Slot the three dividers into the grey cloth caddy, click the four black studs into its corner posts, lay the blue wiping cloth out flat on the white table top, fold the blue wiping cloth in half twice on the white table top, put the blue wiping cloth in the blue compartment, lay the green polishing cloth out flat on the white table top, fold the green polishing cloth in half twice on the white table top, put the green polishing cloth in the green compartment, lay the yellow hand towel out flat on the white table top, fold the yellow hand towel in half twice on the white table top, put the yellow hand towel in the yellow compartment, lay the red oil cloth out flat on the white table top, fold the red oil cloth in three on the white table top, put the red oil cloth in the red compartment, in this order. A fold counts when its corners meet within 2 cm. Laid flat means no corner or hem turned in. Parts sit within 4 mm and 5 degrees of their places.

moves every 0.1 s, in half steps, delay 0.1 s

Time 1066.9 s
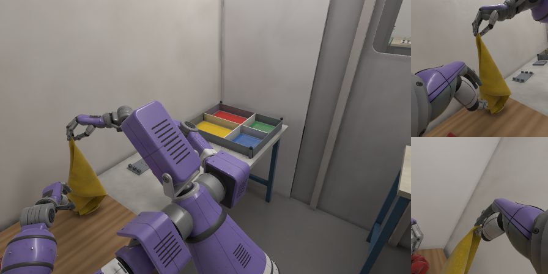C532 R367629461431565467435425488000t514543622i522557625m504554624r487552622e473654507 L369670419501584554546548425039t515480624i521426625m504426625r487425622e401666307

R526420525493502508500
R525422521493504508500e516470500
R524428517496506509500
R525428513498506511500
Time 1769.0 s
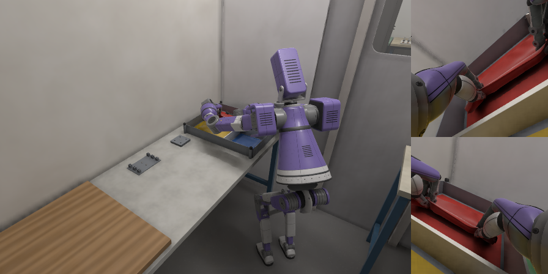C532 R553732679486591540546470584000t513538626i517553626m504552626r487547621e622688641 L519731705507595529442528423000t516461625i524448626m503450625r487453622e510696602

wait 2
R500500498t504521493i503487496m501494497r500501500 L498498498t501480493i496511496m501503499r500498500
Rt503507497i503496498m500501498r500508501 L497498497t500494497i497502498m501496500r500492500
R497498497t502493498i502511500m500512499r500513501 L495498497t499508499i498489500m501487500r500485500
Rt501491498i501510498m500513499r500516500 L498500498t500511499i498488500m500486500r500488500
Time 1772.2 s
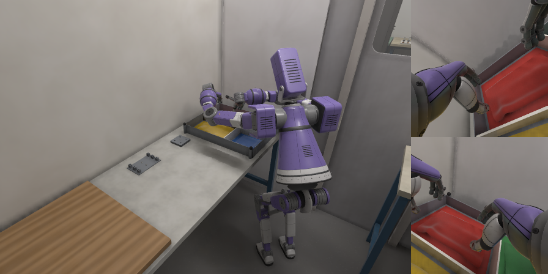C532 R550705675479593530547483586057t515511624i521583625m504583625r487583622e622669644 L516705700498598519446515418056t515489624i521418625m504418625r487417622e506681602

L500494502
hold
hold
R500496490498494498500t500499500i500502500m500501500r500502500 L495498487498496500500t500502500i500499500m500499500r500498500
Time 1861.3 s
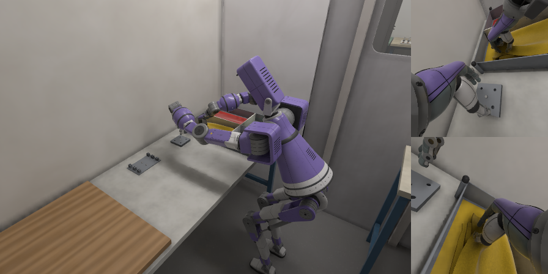C532 R489732655500600500432500573005t516533622i516562624m506543571r490540563e579669650 L453715620500599490499490401070t515496625i521411625m504411625r487410622e491677541

Rt499497501i499503501m500500497r500501497
Rm500501498r500501499
Rm500501501r500501501
Rt500499501m500500502r500500502
R500496500t500498501i500502501m500500502r500499502
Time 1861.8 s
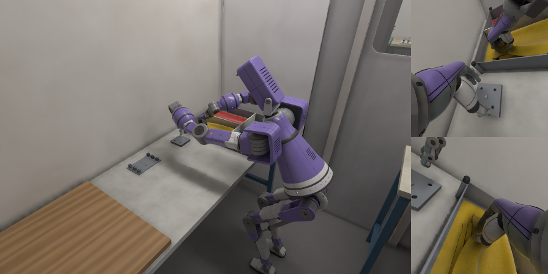C532 R489732655500600500431500573008t515531623i516564624m507544568r490541560e579668650 L453715620500599490499490401070t515496625i521411625m504411625r487410622e491677542

R500492500500498500500t500496501i500503501m500499503r500499503
R500484500t500490501i500508501m500500505r500499504
R500478502500496500500t500496500i499502500r500500504
R498474502500496500500t500493500i499505500
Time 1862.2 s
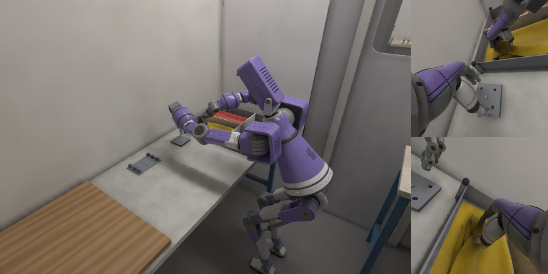C532 R489730655500600500431500572016t515525624i516569626m507543572r490540564e579668650 L453715620500599490499490401070t515496625i521411625m504411625r487410622e491677542

R498474502500496500500t500495500i500504500
R501474504500486502500i500504500
R505476503503476503500
R505480505503470503500
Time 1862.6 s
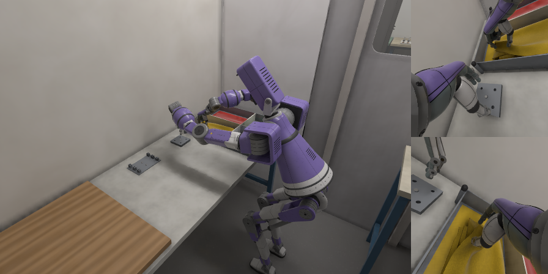C532 R489724655499600501425499566024t515520624i515574625m507544574r490541566e581665651 L453715620500599490499490401070t515496625i521411625m504411625r487410622e491677542

R505482505503468503500e525488511
R503482505505468503500
R504482507505468503500
R506486507503466503500
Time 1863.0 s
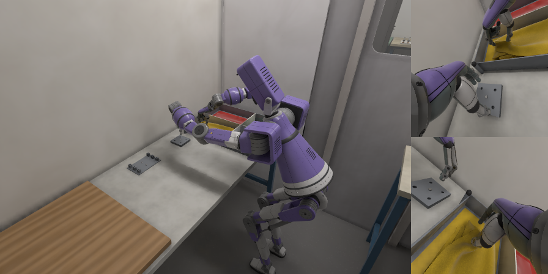C532 R489720656497600504411495546024t515519624i515574625m507544574r490541566e587663653 L453715620500599490499490401070t515496625i521411625m504411625r487410622e492677542

R506486509503466503500i500501500
R504490509505468503500
R502494508505468503500t500499500
R504498507506468501500
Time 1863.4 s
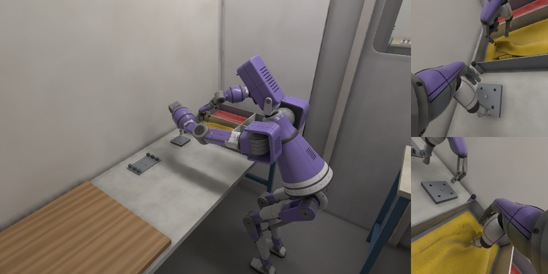C532 R490718658493600506403492522025t515519624i515575625m507544574r490541566e591664655 L453715620500599490499490401070t515496625i521411625m504411625r487410622e492677542

R506498507506468501500t500499500i500501500
R506496507506468501500
R506498507506468501500t500499500
R506500507506468501500
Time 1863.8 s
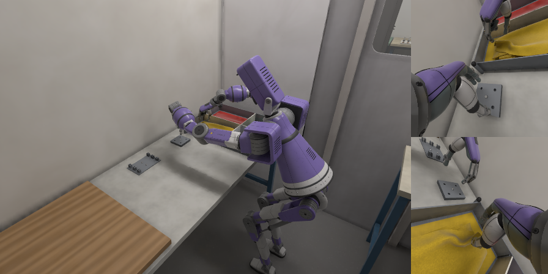C532 R491717660491599509400491498026t515519624i515575625m507544574r490541566e594665656 L453715620500599490499490401070t515496625i521411625m504411625r487410622e492677542

R506502509506466501500t500499500e504508501
R506500509506468501500
R506498509506468501500t500499500i500501500
R506500507506466501500
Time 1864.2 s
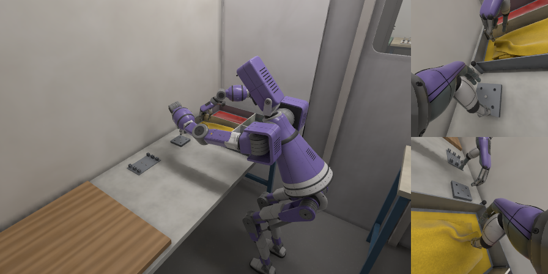C532 R492717662488599511404491473027t515518624i515576625m507544574r490541566e594668656 L453715620500599490499490401070t515496625i521411625m504411625r487410622e491678541

R506502507506468501500
R504502507504474501500
R503500505504480501500
R502502502502488500500
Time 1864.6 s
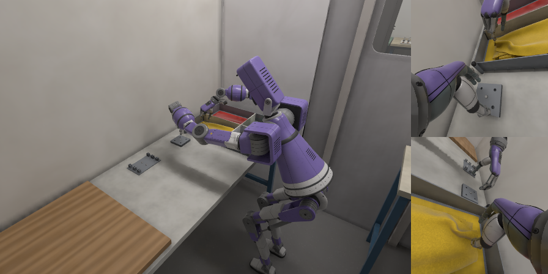C532 R493717663484598511412492453028t515517624i515576625m507544574r490541566e592671656 L453715620500599490499490401070t515496625i521411625m504411625r487410622e491678541

hold
R500500500500500500500
hold
hold
R498500500500506498500
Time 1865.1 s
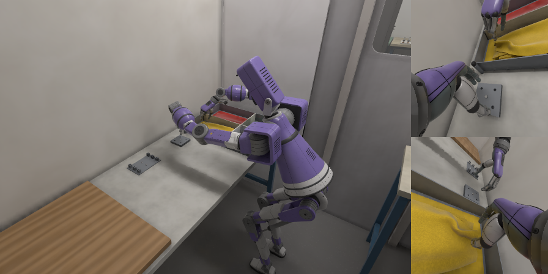C532 R493717664484598512414492450028t515517624i515576625m507544574r490541566e592671655 L453715620500599490499490401070t515496625i521411625m504411625r487410622e491678541

R496500499497512497500t500499500i500501500
R493500495497520497500
R490502494497528495500e498480498
R490502494494532493500
